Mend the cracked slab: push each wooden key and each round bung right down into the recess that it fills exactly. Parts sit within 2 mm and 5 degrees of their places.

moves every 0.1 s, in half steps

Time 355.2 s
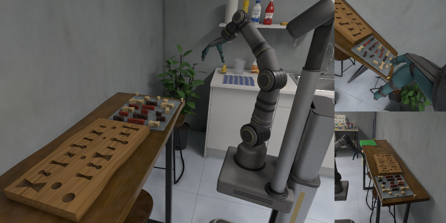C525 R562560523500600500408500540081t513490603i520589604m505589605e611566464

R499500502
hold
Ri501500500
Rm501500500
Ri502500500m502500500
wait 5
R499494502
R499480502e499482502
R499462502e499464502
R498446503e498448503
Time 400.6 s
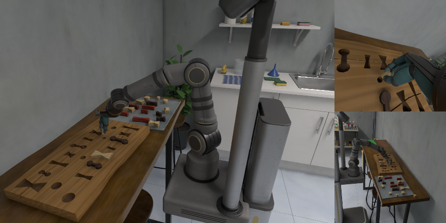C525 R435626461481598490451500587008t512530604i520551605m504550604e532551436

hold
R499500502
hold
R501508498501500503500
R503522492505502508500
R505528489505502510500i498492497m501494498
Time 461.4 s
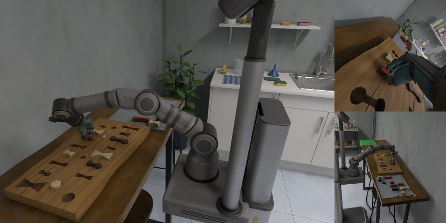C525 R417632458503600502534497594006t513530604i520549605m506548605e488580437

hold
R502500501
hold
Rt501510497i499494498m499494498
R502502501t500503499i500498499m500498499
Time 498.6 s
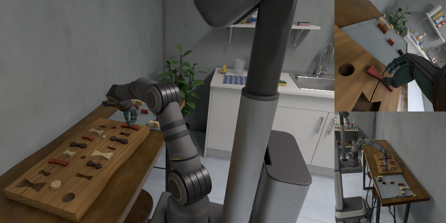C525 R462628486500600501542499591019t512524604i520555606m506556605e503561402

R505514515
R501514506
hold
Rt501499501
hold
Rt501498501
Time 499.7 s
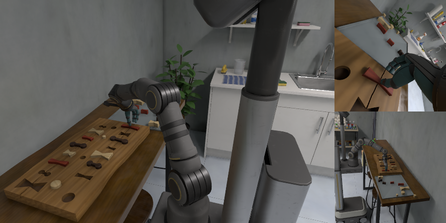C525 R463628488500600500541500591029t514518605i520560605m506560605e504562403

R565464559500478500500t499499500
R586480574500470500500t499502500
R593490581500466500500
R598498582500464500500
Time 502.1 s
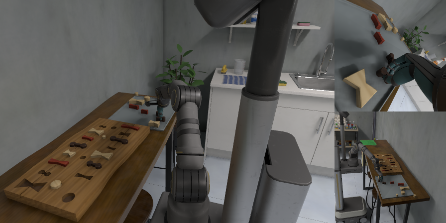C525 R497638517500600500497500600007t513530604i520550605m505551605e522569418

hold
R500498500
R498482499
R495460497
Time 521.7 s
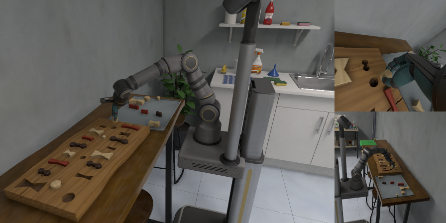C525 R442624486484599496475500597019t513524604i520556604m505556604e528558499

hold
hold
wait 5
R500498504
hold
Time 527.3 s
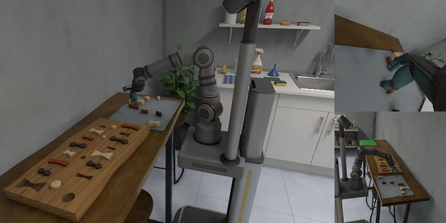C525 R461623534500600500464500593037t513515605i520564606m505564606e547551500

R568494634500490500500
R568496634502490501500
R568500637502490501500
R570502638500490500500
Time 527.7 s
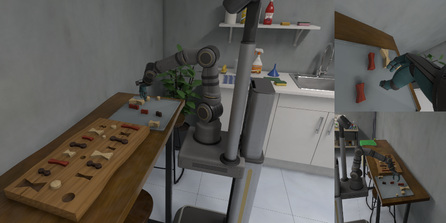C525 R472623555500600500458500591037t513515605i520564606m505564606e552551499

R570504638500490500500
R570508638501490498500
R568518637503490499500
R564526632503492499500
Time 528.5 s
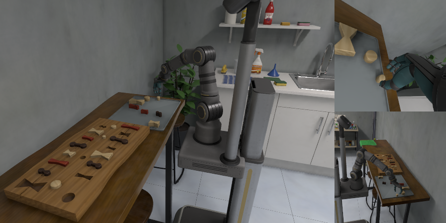C525 R490631591500600500451500587037t513515605i520564606m505564606e549553513

hold
hold
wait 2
R498500499
R498504499t500503500i500496500m500497500
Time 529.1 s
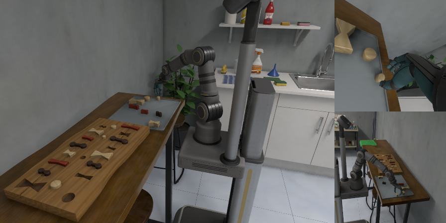C525 R490632592500600500451500587037t513515605i520564606m505564606e549553513

R499520497t500509500i500491500m500491500
R499538494t500506500i500494500m500495500
R499538494t500507499i500497499m500497499
R499526494t500501500i500497500m500497500
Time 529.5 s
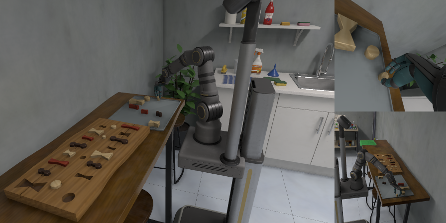C525 R490636591500600500451500587024t513521605i520558606m505558605e548554514

Rt500504500i500494500m500495500
R500506500i500495500
Rt500504500i500496500m500496500
Rt500504499i500497499m500498499
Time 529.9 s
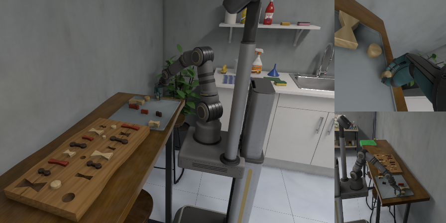C525 R490638591500600500451500587017t513524605i520553606m505554606e548554515

Rt501510497i499495498m500496498
Rt501515495i499492498m500493497
Rt501515495i499492498
Rt501515495i499491497m500492497
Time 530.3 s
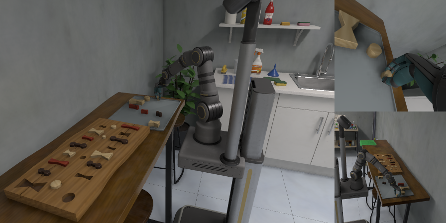C525 R490638591500600500451500587014t513526604i520552606m505553605e547554515

Ri498491497
R498500499
hold
hold
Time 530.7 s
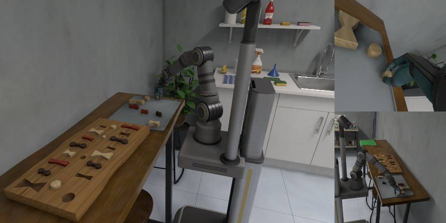C525 R490638591500600500451500587014t513526604i520552605m506552605e547554515

hold
R500480500
R499458497500498500500
R494428480500494500500
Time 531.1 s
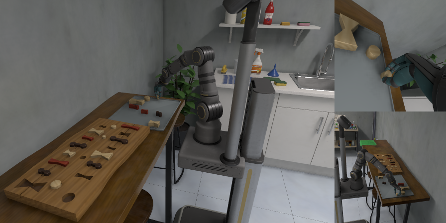C525 R490634591500600500450500587014t513526604i520552605m506552605e548553514

R484410457499488502500
R470420423499478502500
R458442394496470502500
R448470371496466502500
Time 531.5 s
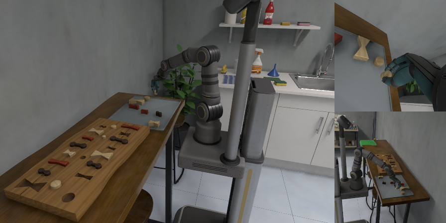C525 R486623578499600500441499580014t513526604i520552605m506552605e552551505

R444486362496464502500
R442494358496462502500
R443498361496462502500e520500449
R443498364495462504500
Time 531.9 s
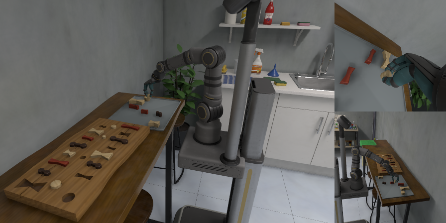C525 R477621556497600498425500567013t513526604i520552605m506552605e557550496

R443500364495462504500
R442502363493462503500
R442504363494462501500
R442502365494462501500
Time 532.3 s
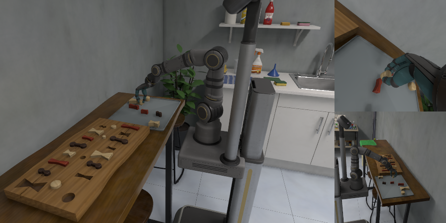C525 R468622534497600495413500550013t513526604i520552605m506552605e559551491

R442502365494462501500
R442500365494460501500
R442500363494460501500
R440498362493462503500
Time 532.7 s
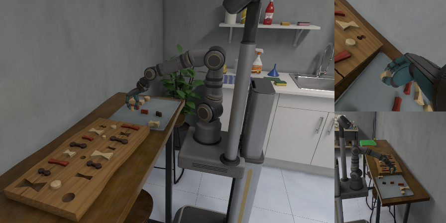C525 R459622512498600492405500530013t513526604i520552605m506552605e558550491

R440498362493462503500
R440498362494462501500t503515495m499494497
R438500360494462501500
R438500360494462501500
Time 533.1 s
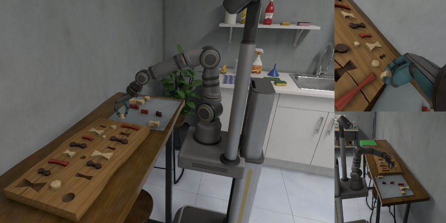C525 R450622489499599489400500510013t514526604i520552605m505552604e552551495

R436498361494462501500
R438496360493462500500
R440496362493462500500
R442498363493462500500
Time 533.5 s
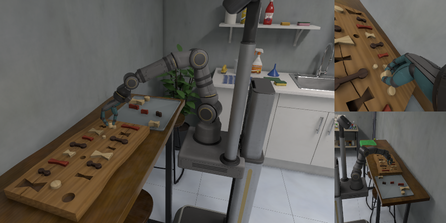C525 R440621467502599486401501489013t514526604i520552605m505551604e539553501

R443500364494462501500e399544510
R443500364494462501500
R444500362494462501500t500515495m500495498
R446504360493462500500
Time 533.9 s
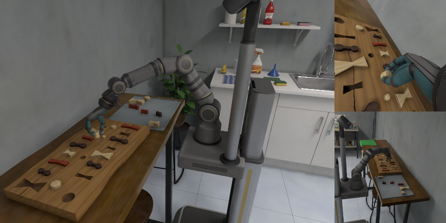C525 R432621445506599485405500468013t514526604i520552605m505552604e523561501

R448508364494464499500
R457516384496468500500
R463524411497476501500
R477520446497484501500
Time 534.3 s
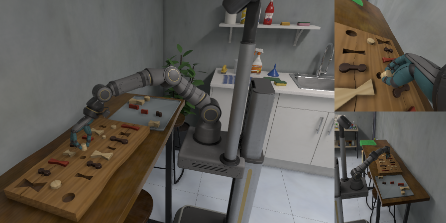C525 R425623426509598484412501452013t513526604i520552605m505552605e509574493

hold
hold
hold
hold
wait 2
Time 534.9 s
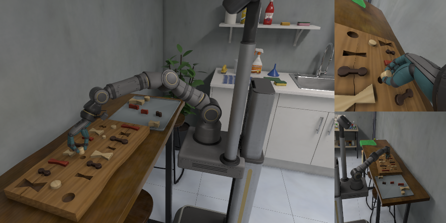C525 R424625424510598483413500450013t513526604i520552605m505552605e506577491

hold
R501496503
hold
hold
R501498503
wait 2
R501518506498502503500
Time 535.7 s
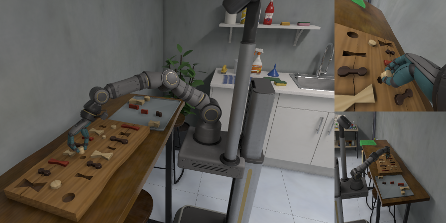C525 R424624424510598483413500450013t513526604i520552605m505552605e506577491

R503534507494502506500
R503538507
R501528506i498490496
R500516504501500503500
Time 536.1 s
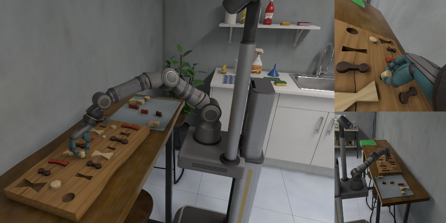C525 R424630425507598481413497451013t513526604i520552605m504552605e507576493

R500508504505500503500
R499504502512500507500
R500502500519500512500
R501502498524500515500
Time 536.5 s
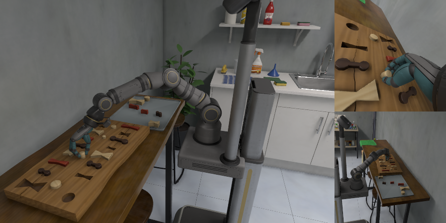C525 R424631425503599488413496451013t513526604i520552605m504552605e507575492

R502504497524500515500
R501502498517500511500
hold
hold
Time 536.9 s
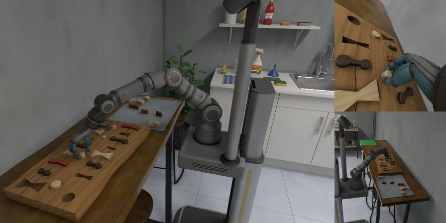C525 R424631425497600497413496450013t513526604i520552605m504552605e509574488

hold
hold
R501502503t501508498i499495499m500498500
R501504503t501500500i500499500m500499500
R501504503t500499500i500501500m500501500
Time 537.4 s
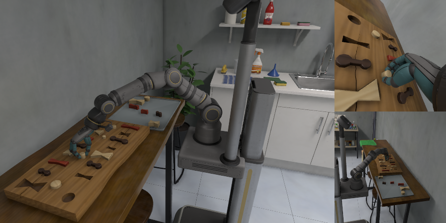C525 R424632425497600497413496450015t513525604i520553605m504552605e509574488

R501498503t500498500i500501500m500502500
R499478502504500498500t499498500i500502500m500503500
R495458497506500494500t500498500i500503500m500503500
R480462487506500494500t500494500i500507500m500507500
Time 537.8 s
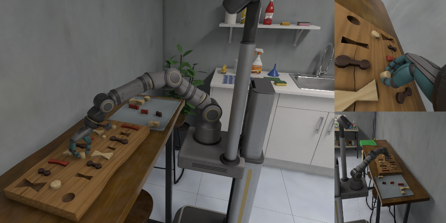C525 R424629424498600498413497450019t513523604i520555605m504555605e509574487

R467480482
R469508485m501505500
R480524495i500502500
R493524500
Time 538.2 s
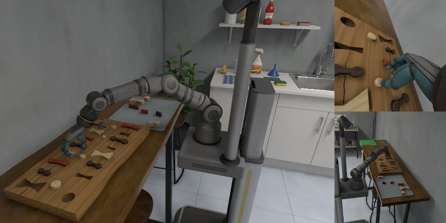C525 R420629422500600500413500450031t513518604i520561605m505561605e505580482

hold
hold
hold
R503484514500498500500t500502500i500498500m500498500
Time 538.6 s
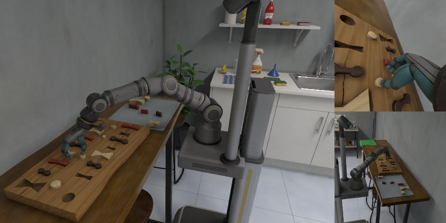C525 R419630422500600500413500450031t513518604i520561605m505561605e505581482

R507464530500496500500t500504500
R518456570500492500500t500509499i499495499m500496499
R530464608500486500500t501515496i499492498m500493498
R539478635500484500500t500499500i500499500m500500501e545436610
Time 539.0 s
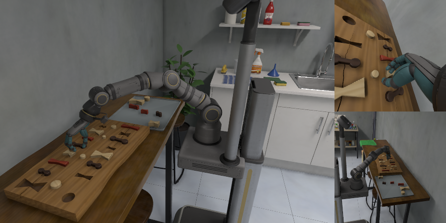C525 R422625430500600500415500447019t513525603i519556605m505557604e508575489

R544490645500482500500i501502501m500502501e551446612
R544494645500480500500
R541498646500480500500
R540498647501480498500i500501500
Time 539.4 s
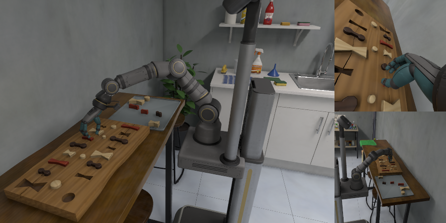C525 R428623453499600500421499439025t513521604i520558606m505559605e516567507

R541498650499480497500
R543498651499480497500
R544500650498480499500
R542500648498480499500
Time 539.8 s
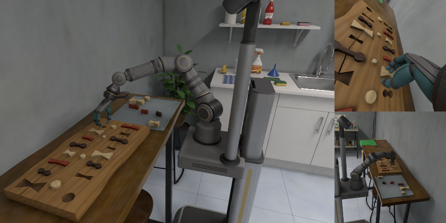C525 R434623474499600500427500432026t513520604i520559605m505559605e525565520

R540502647500480500500e544516577
R539502649501480498500
R539500649501480498500
R538500648500482500500
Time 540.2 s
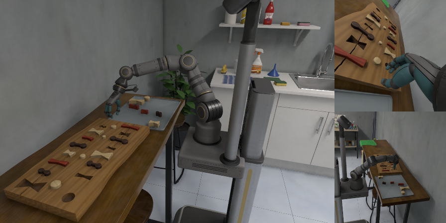C525 R441624500499600500436500423026t513520604i520559605m505559605e532567532

R536500647498482499500
R536500647498482499500
R539500646501480498500
R539500649501480498500
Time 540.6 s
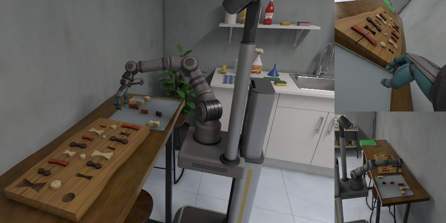C525 R447624523499600500444499417026t513520604i520559605m505559605e536573540

R541502650501480498500
R539510649501482498500
R536522643500482500500
R530538615500486500500
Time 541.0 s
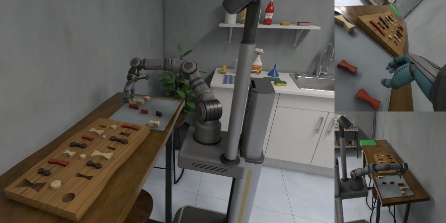C525 R453625547499600500453499412026t513520604i520559605m505559605e535580546

R522550582501490498500
R513542548501494498500
hold
hold
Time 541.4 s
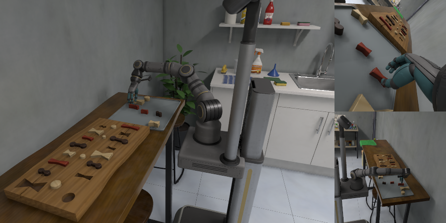C525 R456631557500600499457499410026t513520604i520559605m505559605e533586549

hold
hold
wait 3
R499500497
hold
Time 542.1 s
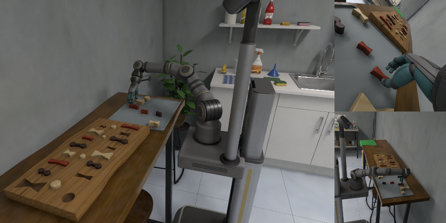C525 R456632558500600500457500410026t513520604i520559605m505559605e533586549

hold
hold
hold
R499522497500502500500t500504500i500494500m500495500
R499540497500504500500
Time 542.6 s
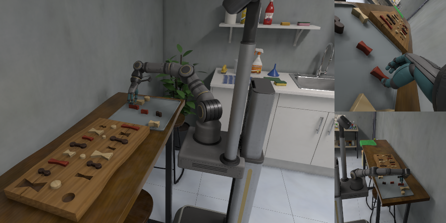C525 R455633557500600500457500410022t513522604i520556606m505557605e533586549

R499542497i500494500m500495500
R500528500t500503501i500494500m500495500
R501514498t500503501i500494500m500495500
Rt500503500m500495500
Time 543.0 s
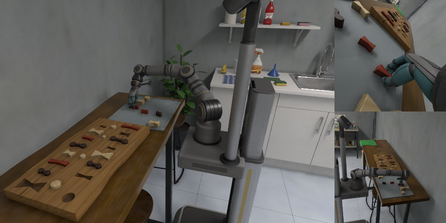C525 R456638557500600500456500410012t513525605i520549606m505551605e534587550

Rt500506500m500495500
R498500499t500504499i499498499m500499499
Rt500509497i499495498m500497498
Rt501514495i498492497m499494497
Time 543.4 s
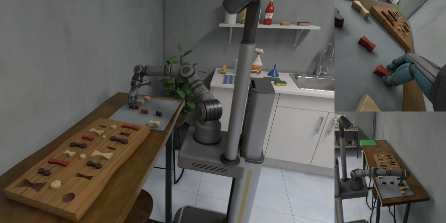C525 R455638557500600500456500410007t513529604i520547605m506549605e534587550

R500496500t502516494i498491497m499493497
R500482500
R499460497
R497430482e498482492
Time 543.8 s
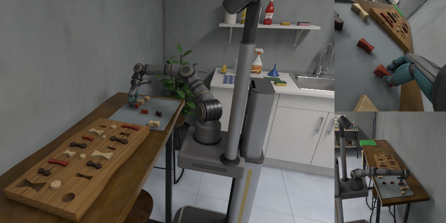C525 R455635557500600500456500410005t513530604i519547605m505548605e534586550

R494410461500498500500e500470481
R492418426499496497500e505462477
R489440397e508454472
R485464373498496496500
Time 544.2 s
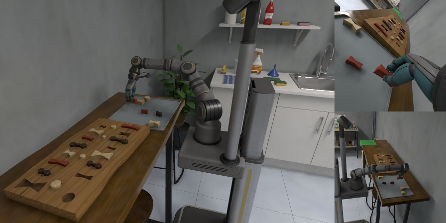C525 R454623545501600500457500410005t513530604i519547605m505548605e535581546

R482482362498496496500
R482492359498494496500
R484498358
R486500359498494499500
